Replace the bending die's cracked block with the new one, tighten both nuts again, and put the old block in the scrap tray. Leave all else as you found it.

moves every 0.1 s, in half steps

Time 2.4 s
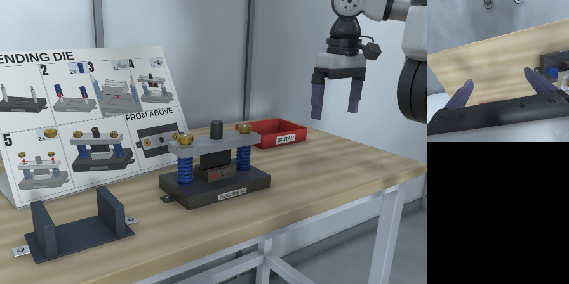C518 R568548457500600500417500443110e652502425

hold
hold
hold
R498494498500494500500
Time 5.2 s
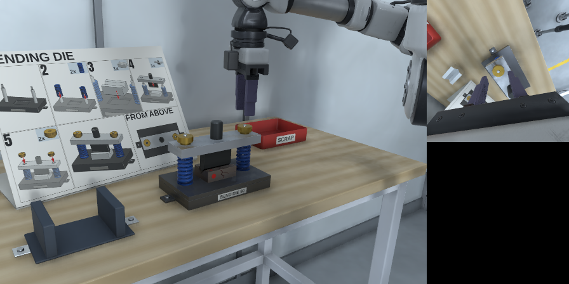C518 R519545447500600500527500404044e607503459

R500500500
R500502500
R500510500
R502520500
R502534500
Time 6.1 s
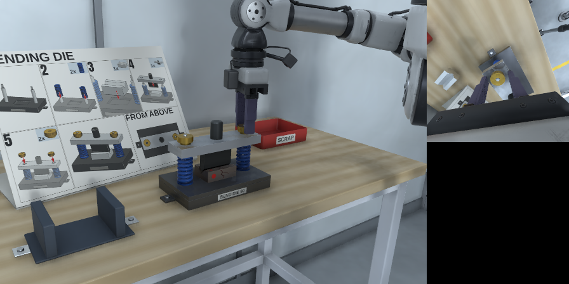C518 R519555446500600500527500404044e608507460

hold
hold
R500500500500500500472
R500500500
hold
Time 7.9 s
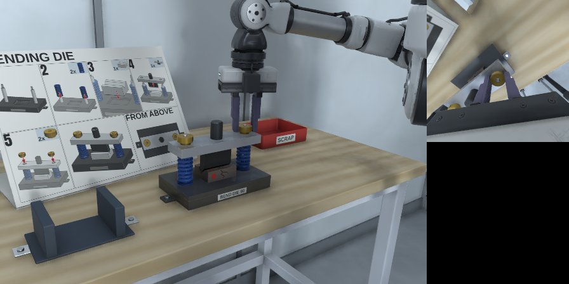C518 R519555447500600500597500524029e608510460

R500498500500388500500
R500498500500388500500e493522504
R500498500500388500500
R500500500500388500500e497522503
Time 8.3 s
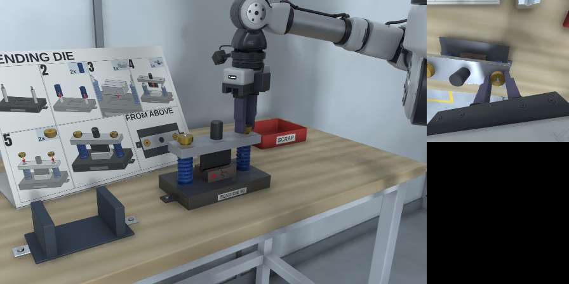C518 R519555447500600500548500587029e607513461

R500500500500396500510
R500500500500434500500
hold
R500500500500496500500
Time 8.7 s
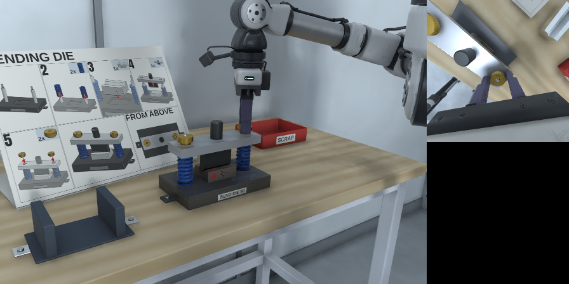C518 R519555447500600500501500600039e606516461

R500500500500508500500
R500500500500546500500e503476497
R500500500500588500500e510438492
R500498500500610500500e510432490
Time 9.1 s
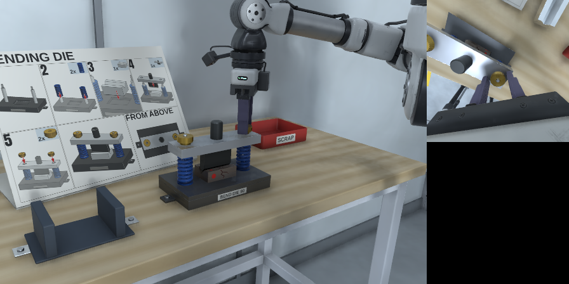C518 R519555447500600500532500595039e607510460

R500498500500612500500
R500500500500612500500e503468493
R502500500500614500500
R500500500502614500500e505466493
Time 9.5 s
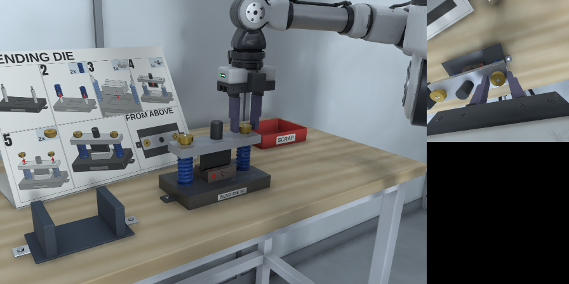C518 R519555447500600500592500540039e609502459

R500500500500612500500
R500500500500612500500
R500500502500614500500
R500500500502614500500
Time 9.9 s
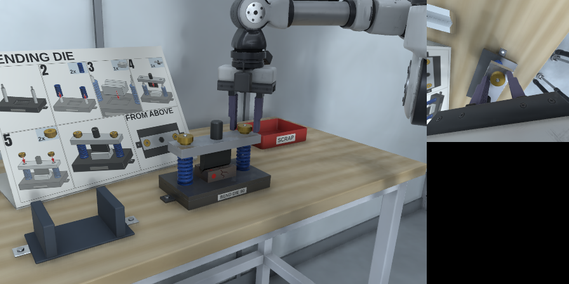C518 R519555447500600500592500460039e609497458

R500500500502612500500e498466490
R500498500500612500500
R500498500500614500500
R500500500500614500500
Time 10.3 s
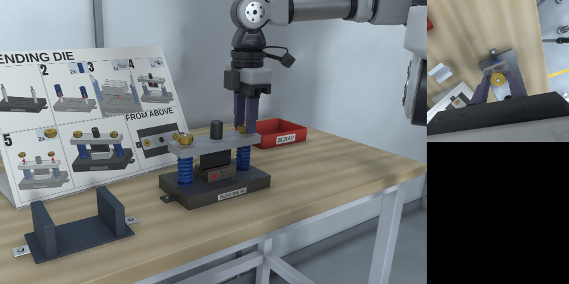C518 R519555447501600500532500405039e609490456

R500500500500612502500e502504500
R500500500500612502500
R500500500500614500500e503510503
R500500500500614498500e499508504
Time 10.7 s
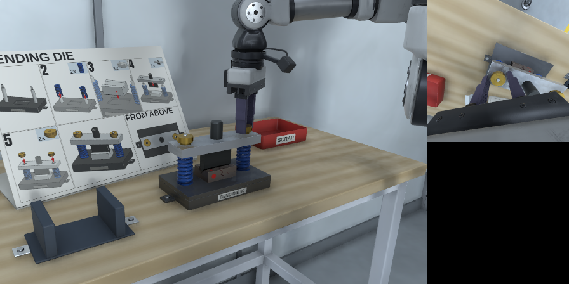C518 R519555447500600500452500412039e609490455

R500500500500614500500
R500500500502612500500e500498500
R500500500502612500500
R500500500500614500500e500506502
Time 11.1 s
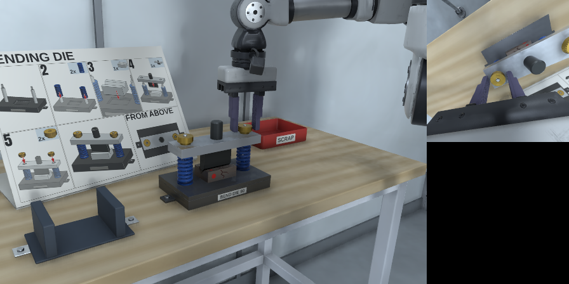C518 R519555447500600500403500475039e609490456

R500500500500614500500e502506502
R500500500500612502500
R500500500500612500500e502500500
R500500500500614500500
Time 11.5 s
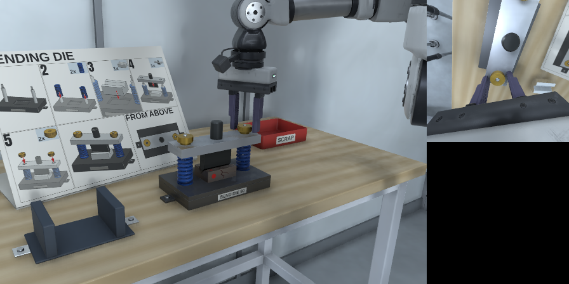C518 R519555447500600500416500555039e609490455

R500500500500606500478
R500500500502568500500
R500500500502526500500
hold
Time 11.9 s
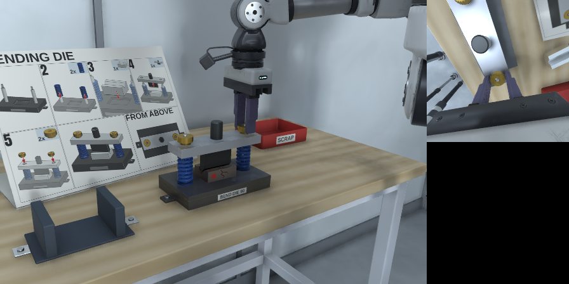C518 R519555447501600500454500589029e609487454

hold
hold
hold
R500500500500456500500
R500500500498410500500
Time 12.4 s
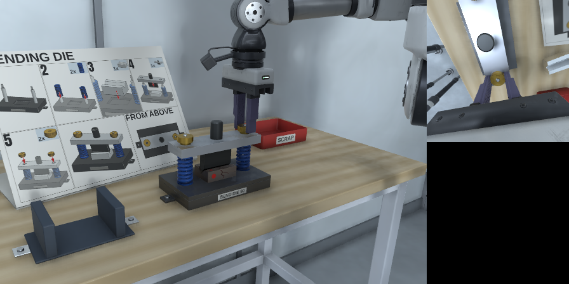C518 R519555447500600500436500577029e609488455

R500500500498388500500
R500500500498388500500e501540512
R500500500498388500500
R500500500500388500500e498532509
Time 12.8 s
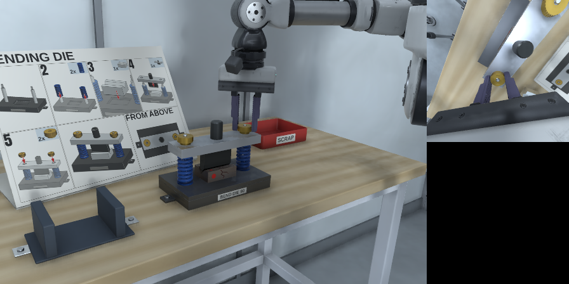C518 R519555447500600500401500516029e609497458

R500500500500388498500
R500500500500388498500e493526508
R500500500500388498500
R500500500500388498500
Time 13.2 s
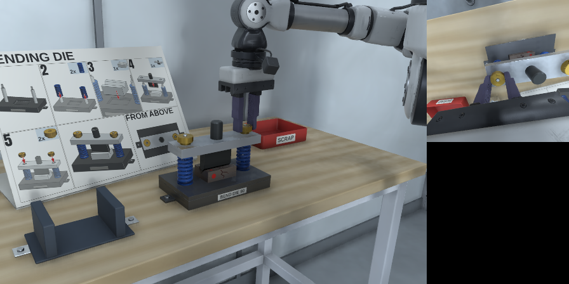C518 R519555447500600500427500431029e609504459

R500500500500388498500e497528507
R500500500500388498500
R500500500500388498500e495524505
R500500500500388500500e498516502
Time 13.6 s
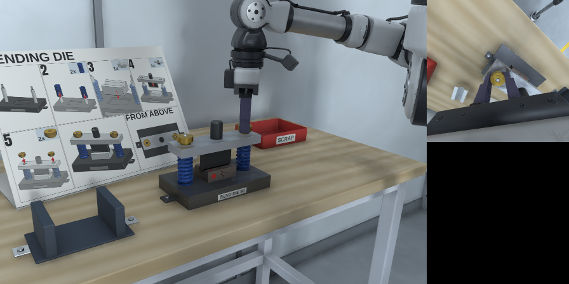C518 R519555447500600500501500400029e607510460

R500500500500388500500e502486498
R500500500500386500500e500488498
R500500500498386500500
R500500500498388498500e502502502
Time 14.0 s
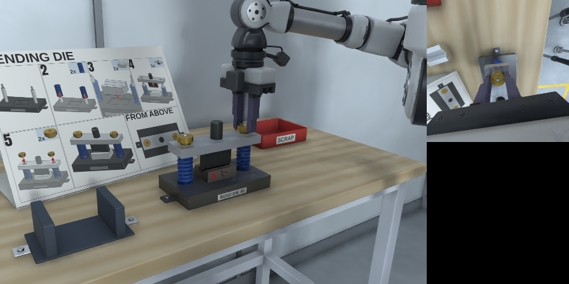C518 R519555447500600500574500433029e608510460

R500500500500388498500e500482498
R500500500500388500500
R500500500500388500500e497520503
R500500500498388500500e502498500
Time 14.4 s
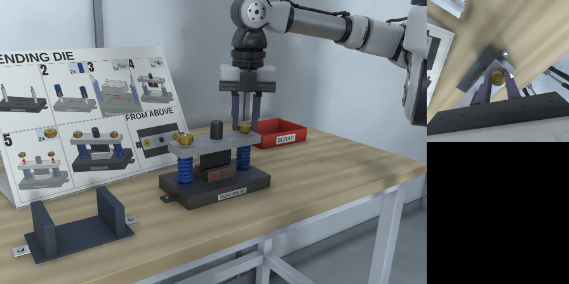C518 R519554447500600500600500508029e607511460

R500500500498388498500e500482498
R500500500500388498500
R500500500500388500500e497518503
R500500500500388500500e500488498
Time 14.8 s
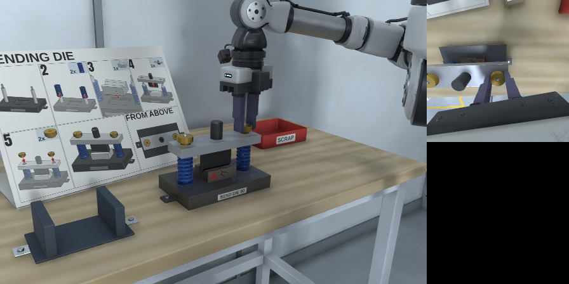C518 R519554447500600500562500578029e607511461

R500500500500388500500e502484498
R500500500500394500510
R500500500500432500500e498514502
hold
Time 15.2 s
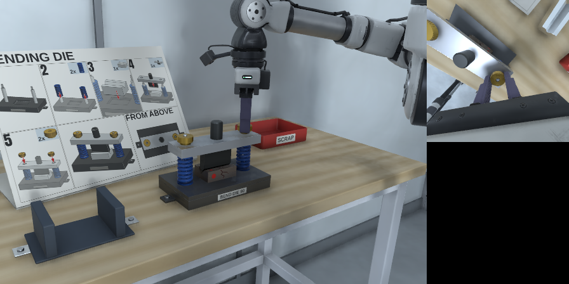C518 R519554447500600500507500600029e607511461

R500500500500496500500
hold
hold
R500500500500508500500
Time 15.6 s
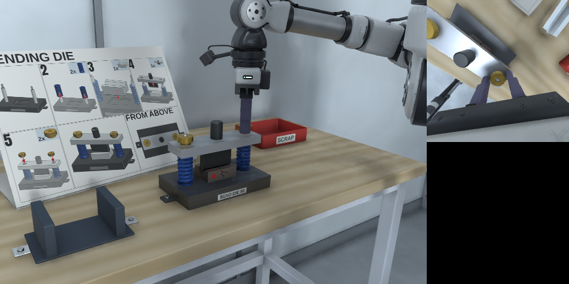C518 R519554447500600500507500600039e607511460

R500500500500546500500e502486498
R500500500500588500500
R500500500500610500500e505470495
R500500500500614500500
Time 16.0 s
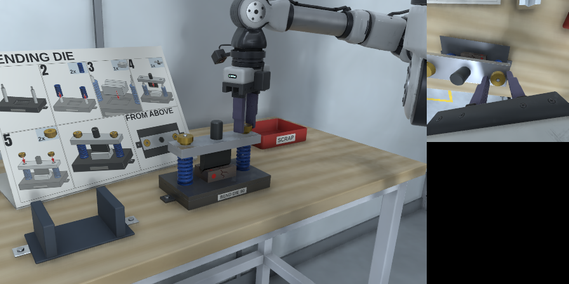C518 R519555447500600500564500577039e608507460

R500500502500612500500e505468493
R500500500500612500500
R500500500502614500500e503468493
R500500500502614500500e502462491
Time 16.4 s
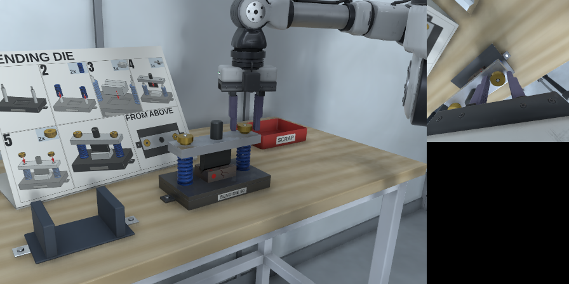C518 R519555447500600500600500504039e609501459

R500498500500612500500
R500498500500612500500e502464489
R500500502500614500500
R500500500500614500500e501460487
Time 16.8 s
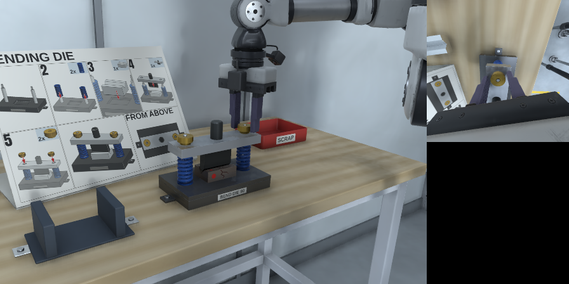C518 R519554447500600500571500429039e609493456

R500500500500612500500e501478494
R500500500502612500500e500492498
R500500500500614500500e500500500
R500500500500614500500e500508502
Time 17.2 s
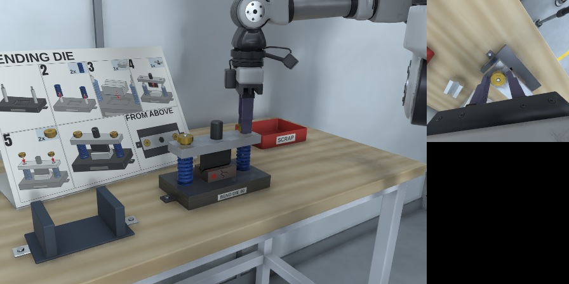C518 R519554447500600500496500400039e609490455

R500500500500614500500
R500500500500612500500e502500500
R500500500502612500500e500498500
R500500500502612500500
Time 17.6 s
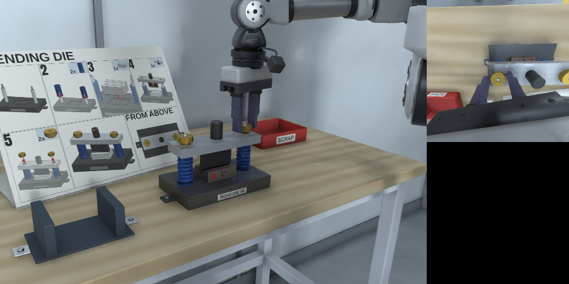C518 R519555447500600500424500435039e609490455

R500500500500614500500e500506502
R500500500500614502500
R500500500500614502500e503514503
R500500500500612500500
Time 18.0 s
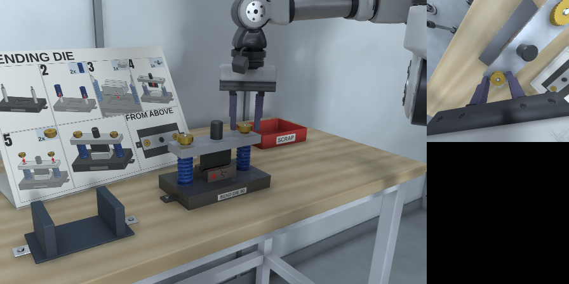C518 R519554447500600500401500512039e609490455

R500500500500612500500e500492498
R500500500500614500500e498500500
R500500498500614500500
R500500500500606500478
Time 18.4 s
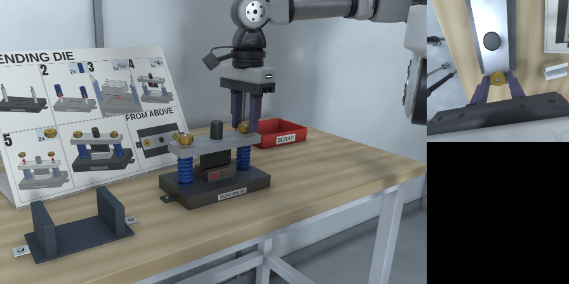C518 R519555447500600499442501581039e609490455

R500500500502568500500
hold
R500500500500504500500
hold
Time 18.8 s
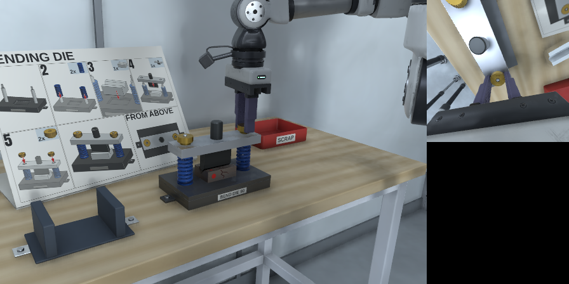C518 R519555446500600500459500591029e609487454

hold
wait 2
R500500502500454500500
R500500502498408500500e502532510
R500500500498388500500
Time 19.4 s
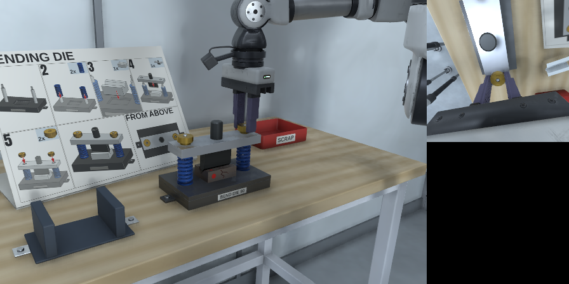C518 R519555447500600500433500574029e609490455

R500500500500386500500
R500500500500386500500e498536511
R500500500500386500500
R500500500500386500500
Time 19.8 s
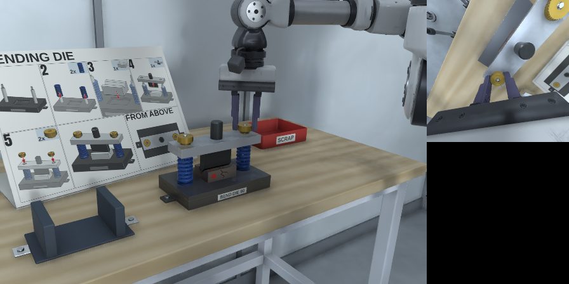C518 R519554447500600500400500500029e609498458

R500500500500388498500e496530509
R500500500500388498500
R500500500500386498500
R500500500500386498500e495530507
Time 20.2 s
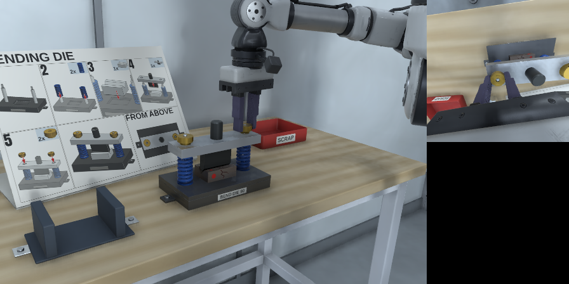C518 R519554447500600500432500427029e608506460

R500500500500386500500
R500500500500386500500e493522504
R500500500500386500500e498514502
R500500500500388500500e502486498
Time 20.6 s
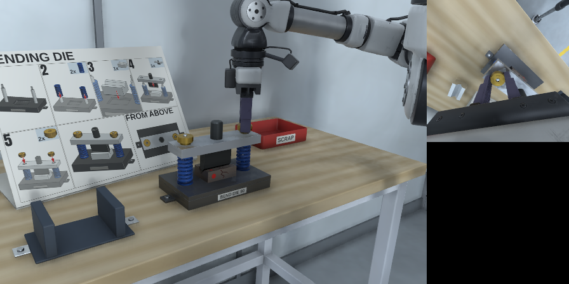C518 R519554447500600500508500400029e607510460

R500500500500388498500e502490500
R500500500500386498500
R500500500498386500500e500504500
R500500500498386500500e503486497
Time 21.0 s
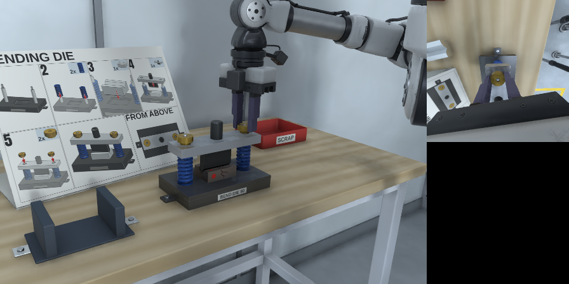C518 R519554447500600500579500439029e607510460

R500500500500386500500
R500500500500386498500e495514503
R500500500500386498500e502490500
R500500500500388500500e502486498
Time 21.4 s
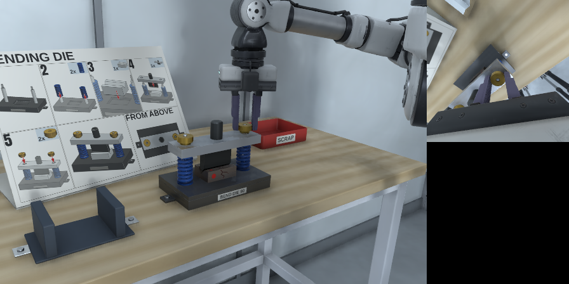C518 R519554447500600500599500517029e608510460

R500500500500388500500
R500500500498386498500e497512503
R500500500500386498500e504486499
R500500500500386500500e500488498
